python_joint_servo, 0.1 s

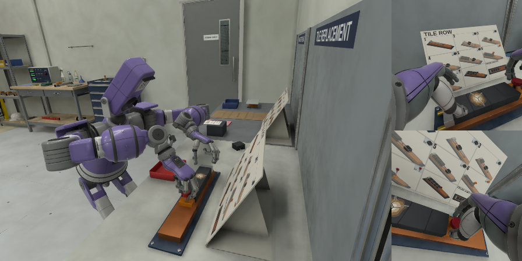R joints 143 32 -98 101 71 -72 67, 596 -56 81, -1 0 -100, 100 10 -1, 33, tips 15 23 125, 24 71 125, 7 71 126, -10 40 66. L joints 124 62 -80 136 44 -74 106, 532 134 101, 34 -40 -85, -92 -34 -21, 68, tips 15 -5 124, 24 -88 126, 6 -88 125, -10 -40 66. Torso joints 289. Base. Camera 1081 -535 561, -62 70 -35, 76 65 -5
right.servo_j([2.488, 0.564, -1.715, 1.755, 1.247, -1.261, 1.172])
right.gripper.move(0.033)
right.move_thumb(0.015, 0.023, 0.125)
right.move_index(0.024, 0.071, 0.125)
right.move_middle(0.007, 0.071, 0.126)
right.move_ring(-0.010, 0.040, 0.066)
left.servo_j([2.166, 1.089, -1.388, 2.373, 0.775, -1.300, 1.850])
left.gripper.move(0.068)
left.move_thumb(0.015, -0.005, 0.124)
left.move_index(0.024, -0.088, 0.126)
left.move_middle(0.006, -0.088, 0.125)
left.move_ring(-0.010, -0.040, 0.066)
torso.move(0.289)
base.move(0.000, 0.000, 0.000)

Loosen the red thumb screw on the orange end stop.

right.servo_j([2.514, 0.409, -1.750, 1.671, 1.233, -1.546, 1.656])
right.move_ring(-0.010, 0.041, 0.066)
left.servo_j([2.166, 1.090, -1.387, 2.374, 0.775, -1.300, 1.850])
left.move_thumb(0.015, -0.005, 0.125)
left.move_index(0.024, -0.089, 0.126)
left.move_ring(-0.010, -0.040, 0.067)
